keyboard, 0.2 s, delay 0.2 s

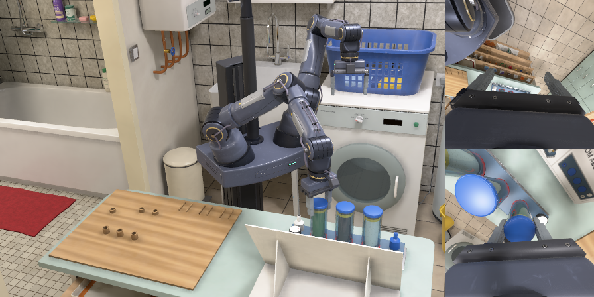R 238 978 1384, 0 100 0, -90 0 -45, 57. L 429 772 1853, -3 98 -20, 99 0 -12, 110. Base. Camera 1125, -4 47 88, 100 8 0

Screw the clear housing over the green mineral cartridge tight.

R> s1 z13
